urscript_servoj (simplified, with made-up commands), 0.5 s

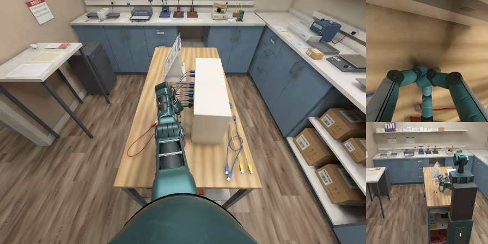R joints -9 58 38 -23 -84 -150, 620 40 20, -37 -8 -93, -84 45 29, 16, tips 0 -9 153, -9 -5 134, -25 14 152. Torso joints 677. Base. Head 0 50. Camera 107 0 667, 64 0 -77, 0 -100 0
servoj([-0.1588, 1.0156, 0.6659, -0.4041, -1.4704, -2.6118])
rq_move(228)
set_thumb([0.000, -0.009, 0.153])
set_index([-0.009, -0.005, 0.134])
set_middle([-0.025, 0.014, 0.152])
set_torso([0.677])
set_base([0.000, 0.000, 0.0000])
set_head([0.0002, 0.8723])

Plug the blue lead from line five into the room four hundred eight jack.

servoj([-0.1632, 1.0091, 0.6750, -0.4049, -1.4734, -2.6082])
set_thumb([0.000, -0.008, 0.153])
set_middle([-0.025, 0.015, 0.152])
set_base([0.000, 0.000, 0.0002])
